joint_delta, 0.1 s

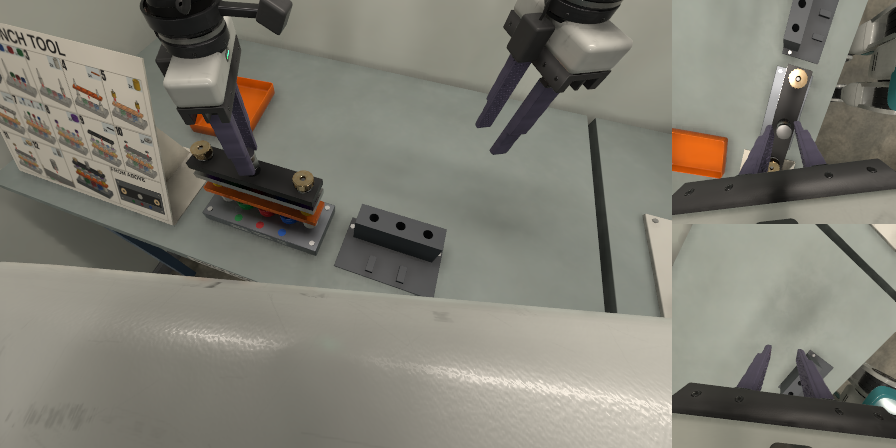R joints 126 37 -126 97 -63 75 123, 479 -210 197, 0 0 -100, -97 -24 0, 46. L joints 131 35 -129 112 -62 68 159, 411 168 185, 0 0 -100, -99 -16 0, 38. Torso joints 408. Base. Head 5 62. Camera 134 5 507, 47 4 -88, 9 -100 0

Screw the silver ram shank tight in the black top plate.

L500500500500500500503478 B500500500
